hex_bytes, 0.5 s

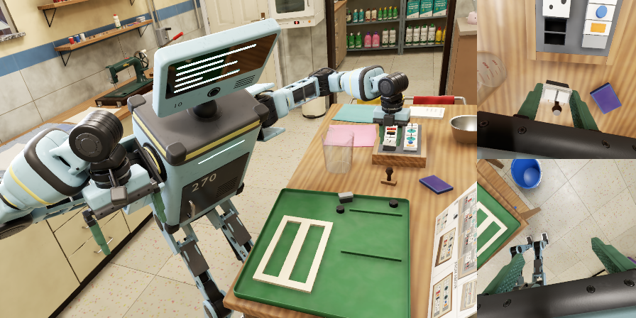R -275 421 540, 0 100 0, -78 0 -63, 110. L 442 634 1134, 0 100 -1, 83 0 -55, 44. Base. Camera 757, -8 48 88, 99 16 0

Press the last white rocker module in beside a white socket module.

800800800800800800000C2471D90B80C7F3666B17800800800
